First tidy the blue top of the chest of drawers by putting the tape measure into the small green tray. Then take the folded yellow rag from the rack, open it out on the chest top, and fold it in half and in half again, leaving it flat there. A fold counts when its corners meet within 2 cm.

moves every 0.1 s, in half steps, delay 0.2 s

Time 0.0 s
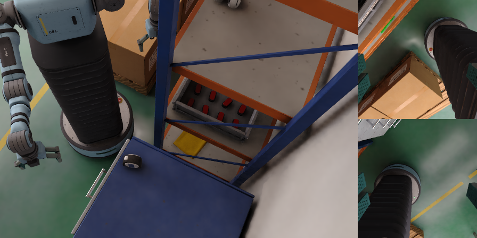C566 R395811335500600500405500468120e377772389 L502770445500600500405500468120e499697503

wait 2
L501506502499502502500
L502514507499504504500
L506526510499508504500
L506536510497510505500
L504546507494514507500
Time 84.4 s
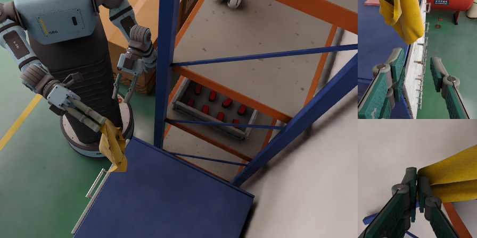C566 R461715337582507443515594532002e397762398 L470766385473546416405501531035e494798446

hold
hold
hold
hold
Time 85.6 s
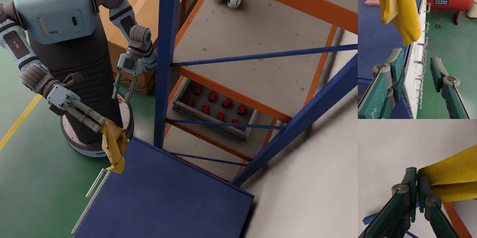C566 R461715337582507443515594532002e397762398 L470766385473546416405501531035e494798446

hold
hold
hold
hold
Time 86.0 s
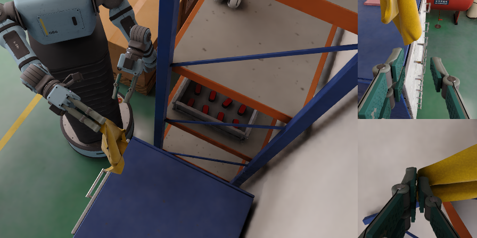C566 R461715337582507443515594532002e397762398 L470766385473546416405501531035e494798446

hold
hold
hold
hold
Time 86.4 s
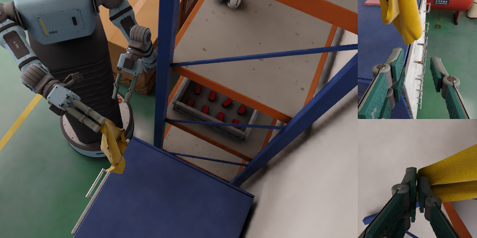C566 R461715337582507443515594532002e397762398 L470766385473546416405501531035e494798446

hold
hold
hold
hold
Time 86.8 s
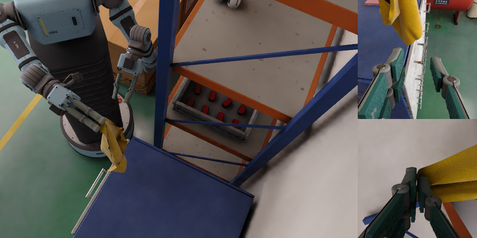C566 R461715337582507443515594532002e397762398 L470766385473546416405501531035e494798446

hold
hold
hold
L501500496498498501503
L503500490498496501507
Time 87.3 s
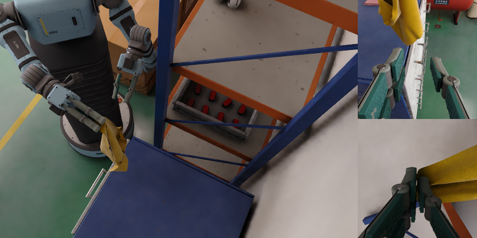C566 R461715337582507443515594532002e397762398 L470766385473546416405501531035e494798446

L502500484497492503500
L504500478497488503504
L505500474495484503500
L502500476495484503504
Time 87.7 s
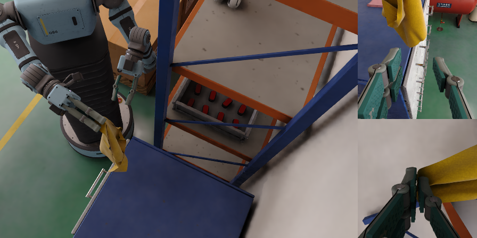C566 R461715337582507443515594532002e397762398 L471766382476544413404500526046e490799445

L502500476495482503500
L504500476496484501500
L503500482498486501500
L501500488498490501500
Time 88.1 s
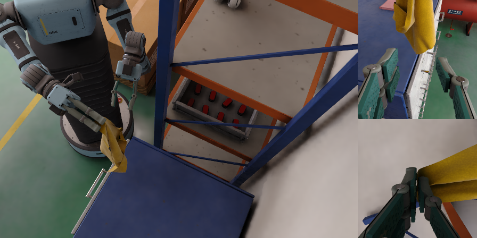C566 R461715337582507443515593532002e397762398 L472766377485541410401499516050e481802441

L502498494
L501498498500496500503
L500500500500498500503
L499500502
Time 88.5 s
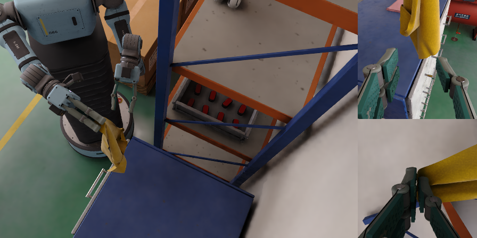C566 R461715337582507443515593532002e397762398 L472766375489540409401498511051e477802439

hold
hold
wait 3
R499492502
R499484502
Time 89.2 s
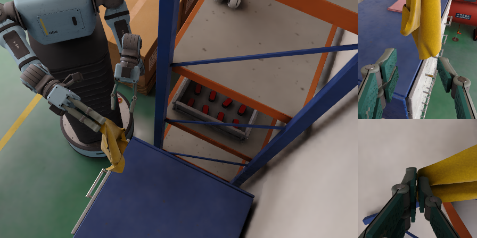C566 R461715337582507443515594532002e397762398 L472766375489540409401498511053e477802439

R500472500
R500464500498500499500
R498460501
R498460501
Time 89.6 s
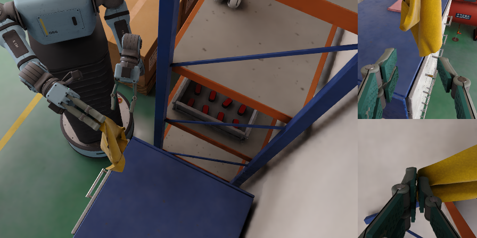C566 R461710337582507443515594532002e397757397 L472766375489540409401498511053e477802439

R498460501
R498458501
R499458502
R499460502
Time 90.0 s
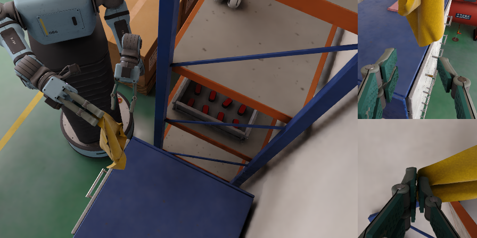C566 R461702337582506443515594532002e396750396 L472766375489540409401498511053e477802439

R499468502
R498478501
R498488499
hold
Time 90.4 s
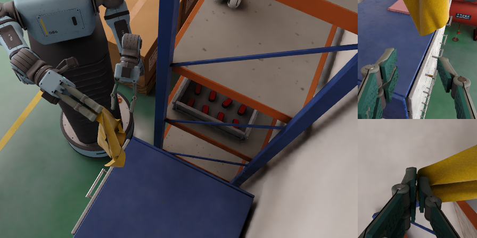C566 R461696337582506443515594532002e395743396 L472766375489540409401498511053e477802439

hold
hold
hold
hold
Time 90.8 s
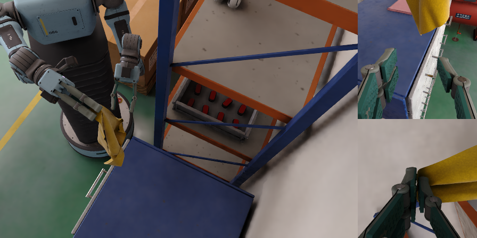C566 R461695337582506443515594532002e395742396 L472766375489540409401498511053e477802439

hold
hold
hold
hold
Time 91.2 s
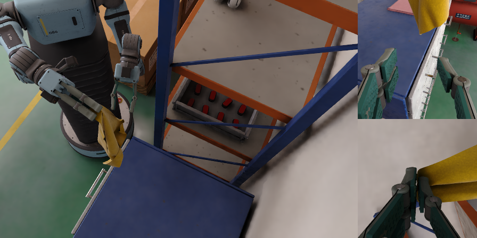C566 R461695337582506443515594532002e395742396 L472766375489540409401498511053e477802439

R497502503500498500500 L498498501500502500500
R493504504500492500500 L497498503501504498500
R488508507500486500500 L496498507499508498500
R483512508500480500500 L493498511499512498500
R481514509501478498500 L493498511498514499500
R481514507501478498500 L494496509498516499500
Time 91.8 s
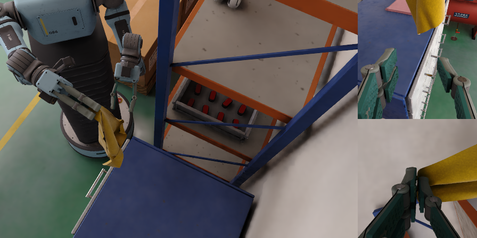C566 R459697338585506448513594532002e392745394 L472766376486540409401499515053e480802441

R481514507500476500500 L494498509498518499500
R483512508500476500500 L494498509498518499500
R483514510500478500500 L494498507498516501500
R483514510500478500500 L495498505498516501497
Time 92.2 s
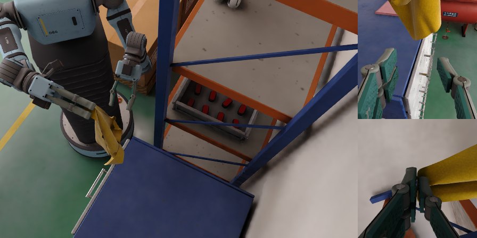C566 R455699340593505462509594534002e386747391 L470766378476539411403500526053e487801445

R483514510500478500500 L495500505498516501500
R483512508501476498500 L497500505498516501500
R481514507501476498500 L495498505498516501500
R483514508500478500500 L495498503498516501500
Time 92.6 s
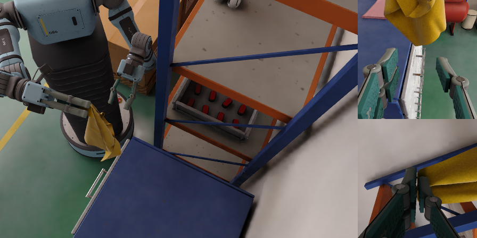C566 R453702341597505475504594534002e383747389 L469765379468538413406500535050e491801447

R483514510500478500500 L493498502498516501500
R483514510500478500500 L493498502498516501497
R483514510500478500500 L495498503498516501500
R483512508500480500500 L496498501498516501500
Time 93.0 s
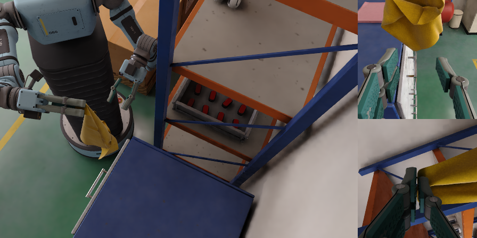C566 R449705343600503493500594535002e377746387 L468765380456536418412500547050e496800451

R488510507500484500500 L496498501498512501500
R490508506499488502500 L496500499499508502500
L498500499
R498500501500498500500
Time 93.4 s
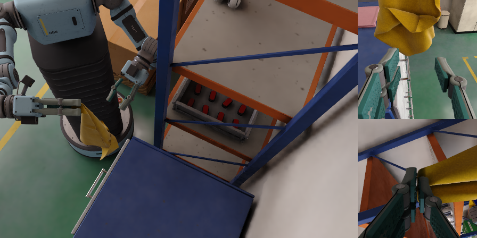C566 R446708345600503506496594534002e375743387 L467765380448535422417500556047e498799452

hold
hold
hold
hold
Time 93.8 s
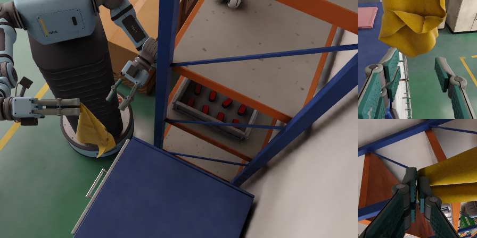C566 R445708345600503507495594534002e374742387 L467765380447535422417499556047e498799451

hold
hold
hold
hold
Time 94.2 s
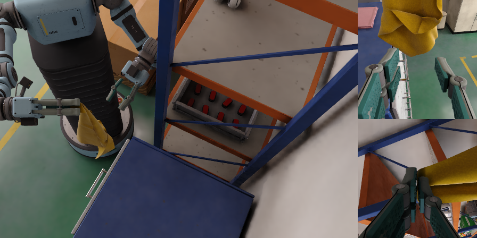C566 R445708345600503507495594534002e374742387 L467765380447535422417499556047e498799451

hold
hold
hold
hold
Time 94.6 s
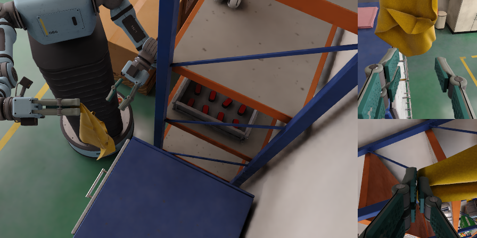C566 R445708345600503507495594534002e374742387 L467765380447535422417499556047e498799451

hold
hold
hold
hold
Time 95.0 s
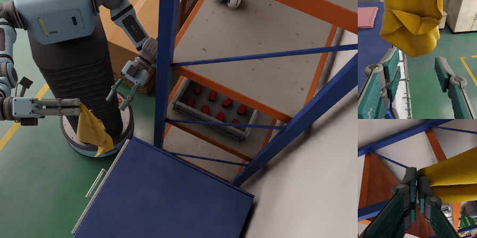C566 R445708345600503507495594534002e374742387 L467765380447535422417499556047e498799451

hold
hold
hold
hold
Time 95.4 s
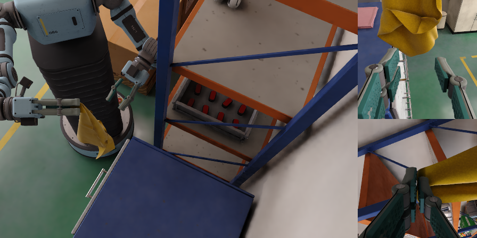C566 R445708345600503507495594534002e374742387 L467765380447535422417499556047e498799451

hold
hold
hold
hold
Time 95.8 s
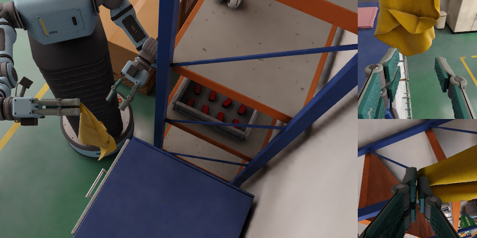C566 R445708345600503507495594534002e374742387 L467765380447535422417499556047e498799451

hold
hold
hold
hold
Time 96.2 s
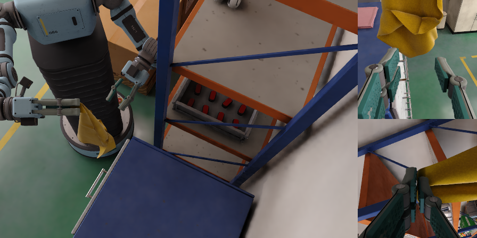C566 R445708345600503507495594534002e374742387 L467765380447535422417499556047e498799451

hold
hold
hold
hold
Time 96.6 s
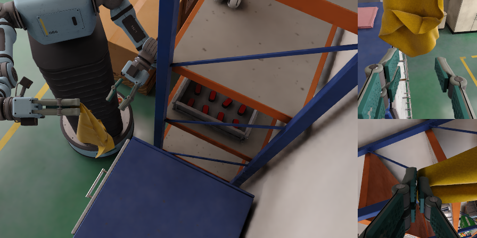C566 R445708345600503507495594534002e374742387 L467765380447535422417499556047e498799451

hold
hold
hold
hold
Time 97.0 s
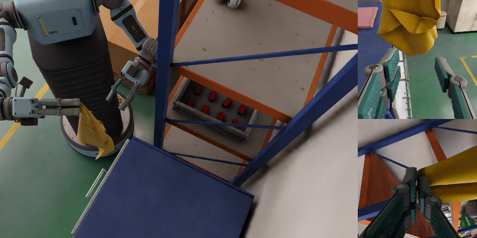C566 R445708345600503507495594534002e374742387 L467765380447535422417499556047e498799451

hold
hold
hold
hold
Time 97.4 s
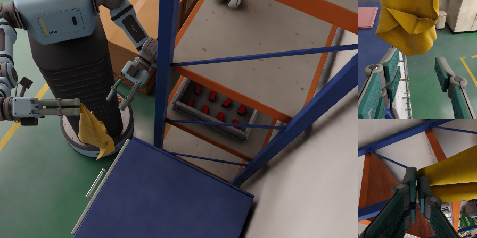C566 R445708345600503507495594534002e374742387 L467765380447535422417499556047e498799451

hold
hold
hold
hold
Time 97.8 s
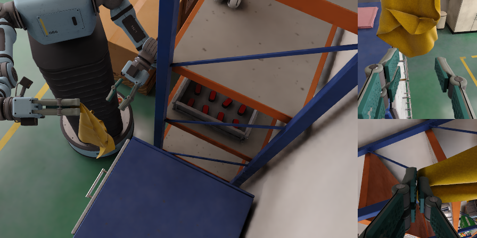C566 R445708345600503507495594534002e374742387 L467765380447535422417499556047e498799451

hold
hold
hold
hold
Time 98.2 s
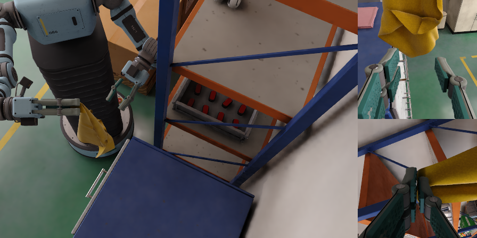C566 R445708345600503507495594534002e374742387 L467765380447535422417499556047e498799451

hold
hold
hold
hold
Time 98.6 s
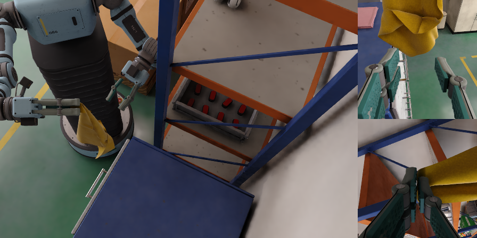C566 R445708345600503507495594534002e374742387 L467765380447535422417499556047e498799451

hold
hold
hold
hold
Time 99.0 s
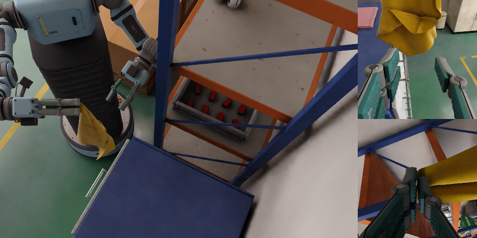C566 R445708345600503507495594534002e374742387 L467765380447535422417499556047e498799451

hold
hold
hold
hold
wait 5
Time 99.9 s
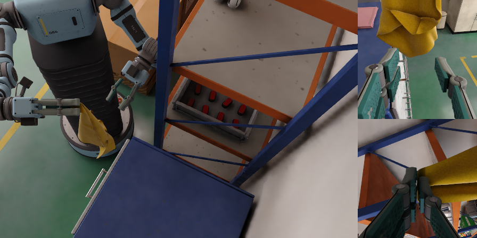C566 R445708345600503507495594534002e374742387 L467765380447535422417499556047e498799451

hold
hold
hold
R500502500499500502500 L499498489505498503500
R499504496499502502500 L494496476512494509496
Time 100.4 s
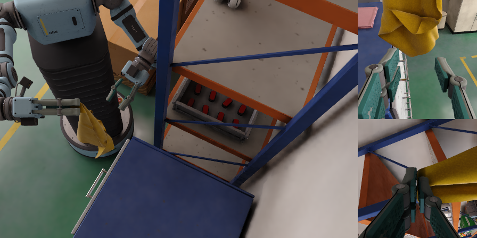C566 R445708345600503507495594534002e374742387 L467765380447535422417499556047e498799451

R499508489500504500500 L488492460521488514500
R496512484500504500500 L483490448528482518495
R496512484500506500500 L481488441534478520500
R496512484500506500500 L478488444536478520500
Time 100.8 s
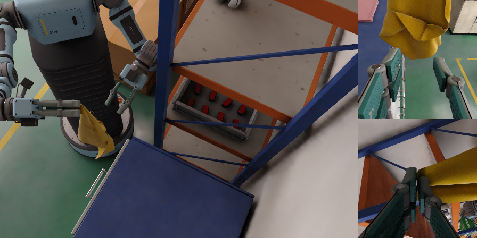C566 R445709343600503505495594534002e374743387 L465764372449540424414484549042e490795441

R497510487500506500500 L480488451537478518500
R497512487500506500500 L483490456537476516496
R497512489500506500500 L485492463538476514500
R499512487500506500500 L489494466538478514500
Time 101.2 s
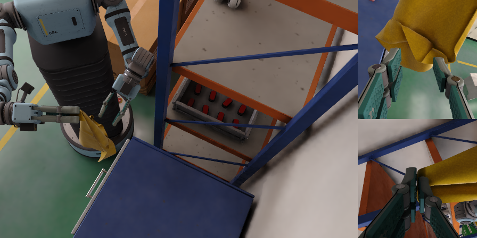C566 R445712340600503501497594534002e374746386 L461762361453553429412462529038e479785429

R499510487500506500500 L494496469536480514500
R498510485500506500500 L499496473534480513500
R498512485500506500500 L502498478534482513500
R499512487499504502500 L503500482534482513500
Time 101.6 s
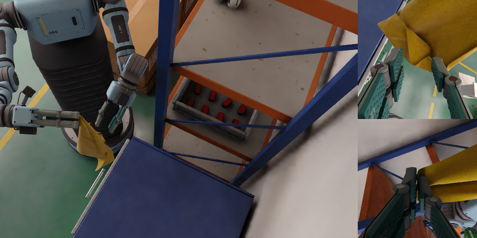C566 R444714337600503496498594534002e374748386 L459761354456566439415448506038e474773422

R499510489499504502500 L504500486532482513500
R498506491500504500500 L504500493532484513500
L503500497532484513500
L502500501532484513500
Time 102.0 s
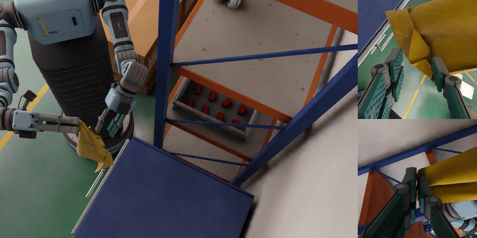C566 R444717334600504493499594534002e373749386 L460762351455575452421441483038e474761420

L500500506530486512500
L500500508528486510500
L499500510523488506500
L500500508517492505500
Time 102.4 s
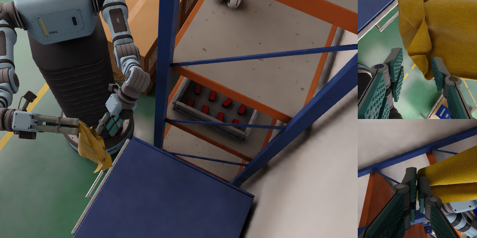C566 R444717334600503493499594534002e373749386 L460762352452580465429441463038e474750420

L498500506510496503500
L499498502
hold
hold
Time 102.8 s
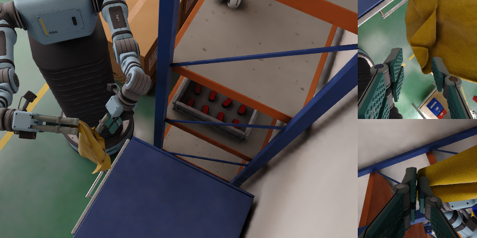C566 R444717334600503493499594534002e373749386 L460762353451582470432443455038e474746420

hold
hold
hold
hold
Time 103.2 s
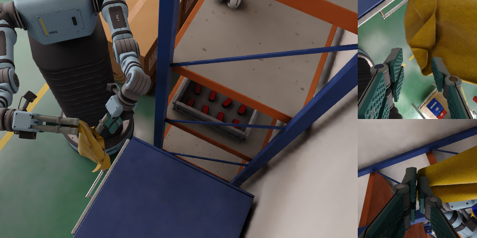C566 R444717334600503493499594534002e373749386 L460762353451582470432443455038e474746420

hold
hold
hold
L498502499
L492504498
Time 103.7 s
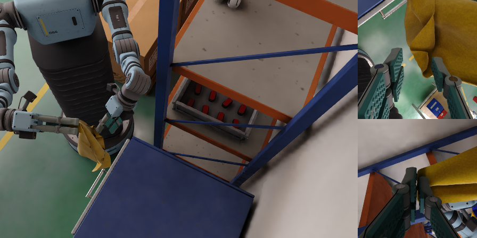C566 R444717334600503493499594534002e373749386 L460762353451582469431443455038e474746420

L489506495
L485508494
L485510494
L489510495
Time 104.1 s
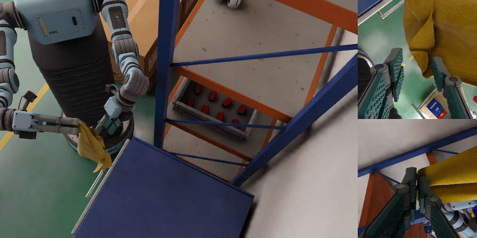C566 R444717334600503493499594534002e373749386 L458763352451582470431443455038e473747420

L493512496
L494512498
L494512498
L496512499
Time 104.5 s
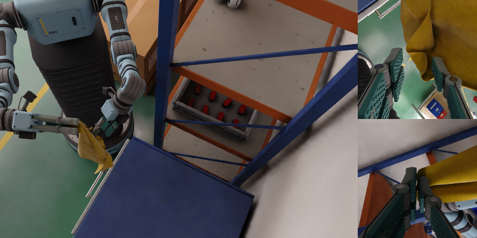C566 R444717334600503493499594534002e373749386 L456766351451582470431443455038e471749419

L496514499
L496514499
L498512499
L500508500
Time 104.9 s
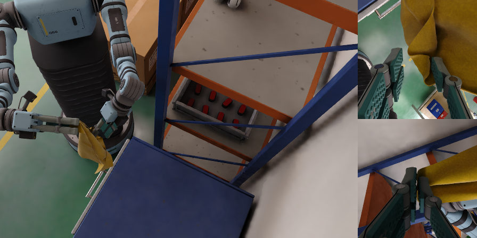C566 R444717334600503493499594534002e373749386 L455769351451582469431443455038e471752419

hold
hold
hold
hold
